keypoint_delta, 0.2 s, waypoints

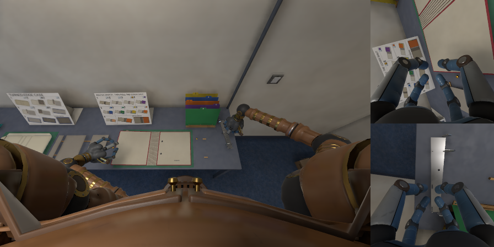R 376 942 473, 0 100 -1, -80 0 60, 32, tips 0 -29 177, 23 0 177, 0 22 177, -22 0 177. L -508 845 304, 30 70 65, 44 50 -75, 40, tips 0 33 177, 27 0 176, 0 -27 176, -27 0 176. Base. Head 0 60. Camera 1011, 0 87 49, 100 0 0

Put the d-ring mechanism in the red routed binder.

R500505500489500509512500492t500512496i487500493m500487493r513500493 L500500500504505494496496507t500502502i508500503m500492503r492500503 B500500500
